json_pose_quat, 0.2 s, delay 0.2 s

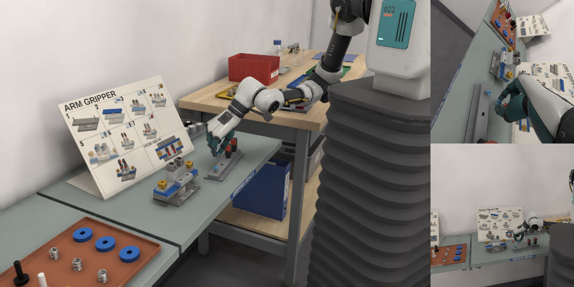R 351 -360 77, 5 -30 -95, 99 17 0, 3, tips 16 34 124, 17 57 125, 7 45 63, -10 43 56, -22 41 51. Base. Camera 914 570 591, -47 -78 -41, -86 52 -1
{"arm": {"position": [0.351, -0.360, 0.077], "rotation": [0.118, 0.636, 0.756, -0.102], "gripper": 0.003, "thumb": [0.016, 0.034, 0.124], "index": [0.017, 0.057, 0.125], "middle": [0.007, 0.045, 0.063], "ring": [-0.010, 0.043, 0.056], "little": [-0.022, 0.041, 0.051]}, "base": [0.000, 0.000, 0.000]}

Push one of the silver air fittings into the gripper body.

{"arm": {"position": [0.428, -0.325, 0.103], "rotation": [0.130, 0.533, 0.832, -0.085], "gripper": 0.000, "thumb": [0.017, 0.040, 0.122], "index": [0.018, 0.050, 0.123], "ring": [-0.010, 0.044, 0.055]}}
